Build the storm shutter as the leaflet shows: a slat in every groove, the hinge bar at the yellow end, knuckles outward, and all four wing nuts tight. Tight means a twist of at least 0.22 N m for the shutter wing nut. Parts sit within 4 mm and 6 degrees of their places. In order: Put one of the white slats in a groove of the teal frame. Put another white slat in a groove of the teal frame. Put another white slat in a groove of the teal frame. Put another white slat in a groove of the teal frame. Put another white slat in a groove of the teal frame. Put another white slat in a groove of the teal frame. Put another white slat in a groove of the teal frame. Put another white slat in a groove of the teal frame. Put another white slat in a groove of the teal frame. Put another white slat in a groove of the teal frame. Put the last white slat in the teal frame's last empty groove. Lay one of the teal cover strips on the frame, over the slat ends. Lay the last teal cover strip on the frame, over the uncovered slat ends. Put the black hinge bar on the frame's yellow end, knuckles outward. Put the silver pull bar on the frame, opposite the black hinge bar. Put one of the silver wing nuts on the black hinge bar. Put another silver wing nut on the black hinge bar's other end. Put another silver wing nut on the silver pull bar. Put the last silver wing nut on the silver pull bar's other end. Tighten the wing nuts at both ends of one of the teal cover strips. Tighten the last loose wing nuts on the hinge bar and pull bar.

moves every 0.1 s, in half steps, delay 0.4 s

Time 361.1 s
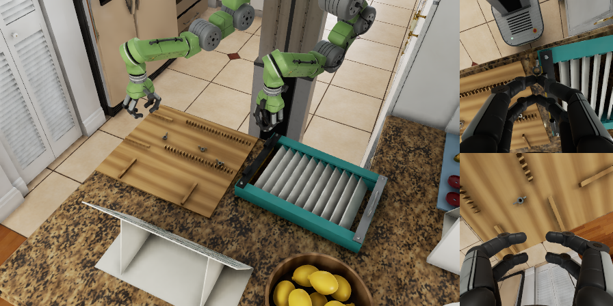C546 R429736525500600500422500437027t518479630i518522631m482522631r482479631e483686579 L543735510499600500569501428000t518507646i518493646m482495645r482506645e598694561

hold
L501500503
hold
L504500502
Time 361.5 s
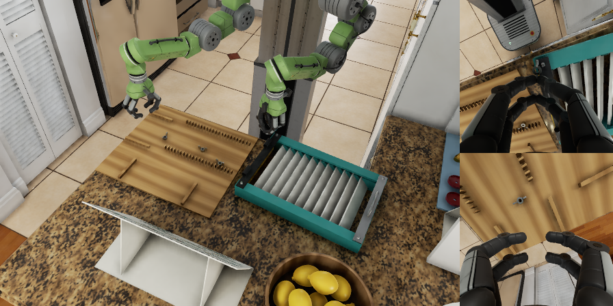C546 R429736525500600500422500437027t518479630i518522631m482522631r482479631e483686579 L544740511500600500566500425000t518507646i518493646m482495645r482506645e599696562

L508504497
L512508495
L514510494
L513508495
L508506497
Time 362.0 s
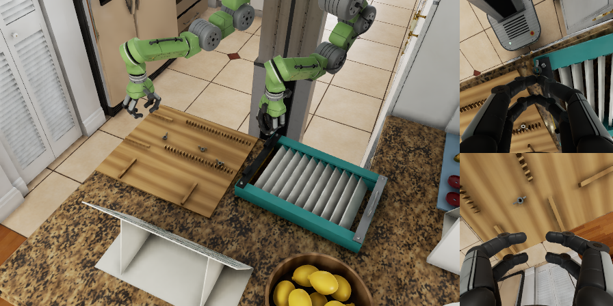C546 R429736525500600500422500437027t518479630i518522631m482522631r482479631e483686579 L544741510500600500566500425000t518507646i518493646m482495645r482506645e599696562

L503506499
L502506501
L502506501
L500506500
